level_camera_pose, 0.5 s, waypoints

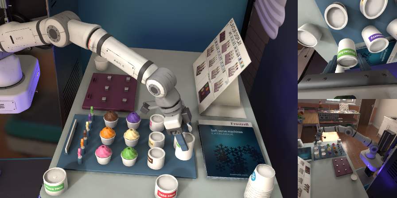R 160 734 826, 42 91 -8, 20 -1 98, 55. Camera 853, 3 57 82, 100 -6 0
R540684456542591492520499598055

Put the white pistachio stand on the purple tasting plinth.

R531668479542591493517499599045
